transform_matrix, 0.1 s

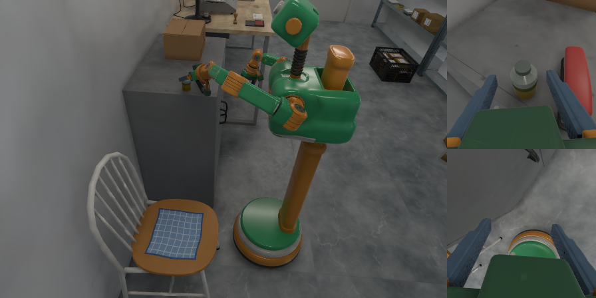R 227 -401 794, 26 0 -97, -83 -50 -22, 80. L 485 -198 978, 54 -66 -52, -78 -63 -1, 66. Camera 275 954 1592, 2 -74 -67, -100 -6 4
right matrix: 0.487 -0.835 0.257 0.227 -0.864 -0.503 0.002 -0.401 0.128 -0.223 -0.966 0.794; gripper: 0.080
left matrix: 0.320 -0.777 0.541 0.485 -0.406 -0.629 -0.663 -0.198 0.856 -0.008 -0.517 0.978; gripper: 0.066

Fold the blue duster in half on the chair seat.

right matrix: 0.486 -0.835 0.258 0.227 -0.864 -0.503 0.001 -0.401 0.129 -0.223 -0.966 0.794
left matrix: 0.391 -0.742 0.544 0.464 -0.405 -0.670 -0.622 -0.150 0.826 0.023 -0.563 0.993
